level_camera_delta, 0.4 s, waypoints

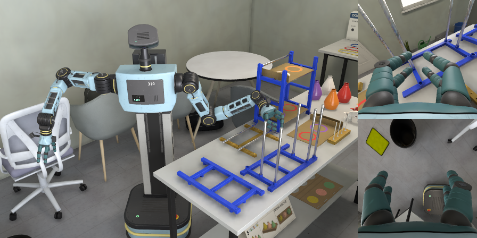R -774 1068 1638, -15 99 -7, 7 8 99, 112, tips 19 -66 131, 19 66 131, -19 66 131, -19 -66 131. L 479 901 1593, 32 31 -90, -94 22 -26, 21, tips 19 19 131, 19 -18 131, -19 -18 131, -19 18 131. Base. Camera 1063, -2 47 88, 100 4 0

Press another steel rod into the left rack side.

R500500500t500500500i500500500m500500500r500500500 L441494541552532493499t500500500i500501500m500500500r500500500
